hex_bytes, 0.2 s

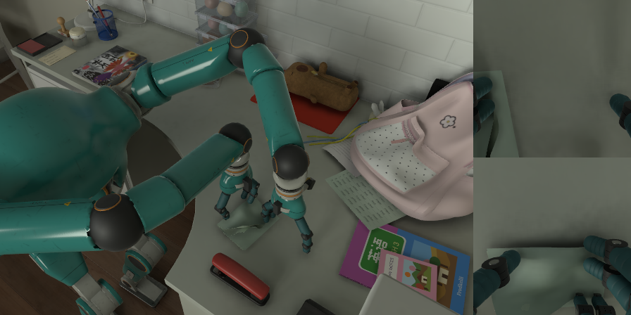R -4 797 583, 1 100 0, 70 -1 72, 59, tips 0 -39 146, 12 37 147, -12 38 147. L 119 808 513, 5 100 -6, 63 -8 -77, 110, tips 0 64 146, 12 -63 147, -12 -63 146. Camera 829, 0 73 69, 100 1 0

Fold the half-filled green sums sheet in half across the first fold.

7F17D87E5800800800A3780082F7F38007FE7F48007E97F18008008008008008003ED800800800800800800800800800
